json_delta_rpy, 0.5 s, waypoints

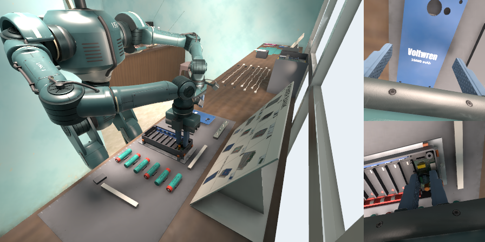R 504 -42 53, 0 0 -100, 100 0 0, 18. L 424 216 43, 0 0 -100, -4 -100 0, 100. Base. Camera 754 -465 462, -43 72 -54, 85 52 2

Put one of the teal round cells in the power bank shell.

{"right": {"position": {"x": 0.3, "y": 0.3, "z": 9.5}, "grip": 0.30}, "left": {"position": {"x": 0.5, "y": 0.3, "z": 0.1}}, "base": {"forward": 0.3, "left": 0.1, "turn_left": 0.0}}
